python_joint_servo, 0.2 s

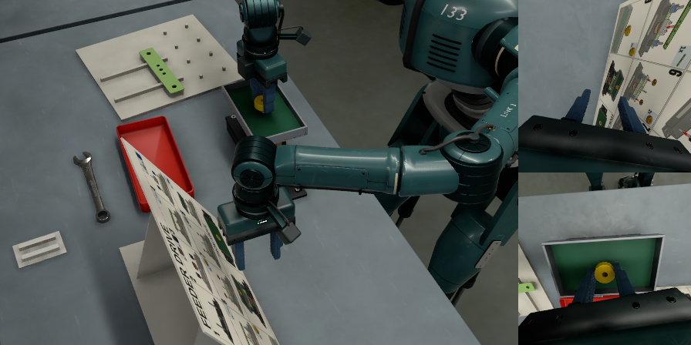R joints 98 41 -95 115 -83 88 -111, 396 -134 148, -1 0 -100, -8 100 1, 32. L joints 97 31 -97 65 -83 89 -61, 584 222 150, 0 -1 -100, 100 -8 0, 50. Torso joints 405. Base. Camera 933 973 1128, -31 -65 -69, -90 44 -2
right.servo_j([1.717, 0.715, -1.657, 2.006, -1.453, 1.532, -1.941])
right.gripper.move(0.032)
left.servo_j([1.688, 0.546, -1.693, 1.136, -1.443, 1.556, -1.072])
left.gripper.move(0.050)
torso.move(0.405)
base.move(0.000, 0.000, 0.000)

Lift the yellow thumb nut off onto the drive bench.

right.servo_j([1.694, 0.718, -1.626, 2.006, -1.462, 1.551, -2.443])
right.gripper.move(0.000)
